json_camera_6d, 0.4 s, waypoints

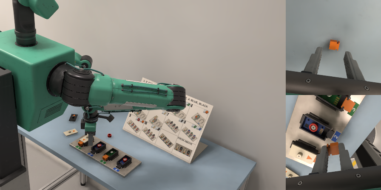R -244 217 1677, -8 87 50, 6 50 -86, 21. L -336 1 2098, -8 87 49, -78 -36 51, 44. Base. Camera 1126, 8 -87 -49
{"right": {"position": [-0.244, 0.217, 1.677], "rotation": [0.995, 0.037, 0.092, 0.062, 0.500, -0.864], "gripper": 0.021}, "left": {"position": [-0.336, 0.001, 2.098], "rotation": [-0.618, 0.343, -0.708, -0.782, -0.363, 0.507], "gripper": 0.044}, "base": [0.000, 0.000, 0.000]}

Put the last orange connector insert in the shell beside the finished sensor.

{"right": {"position": [-0.140, 0.258, 1.626], "rotation": [0.893, 0.280, -0.351, -0.442, 0.411, -0.797], "gripper": 0.000}, "left": {"position": [-0.336, 0.005, 2.100], "rotation": [-0.619, 0.346, -0.705, -0.781, -0.365, 0.507], "gripper": 0.044}, "base": [0.000, 0.000, 0.000]}
